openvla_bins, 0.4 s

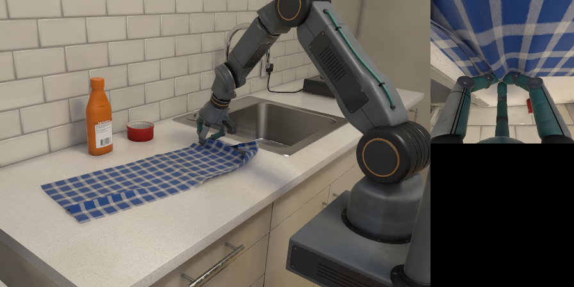R -36 -13 1375, -32 73 61, -94 -16 -30, 6, tips 0 -14 144, 8 5 143, -9 5 143. Camera 1412, 5 -93 -36

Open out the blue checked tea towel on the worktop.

129 127 126 128 128 128 30 128 126 130 131 130 130 125 130 130
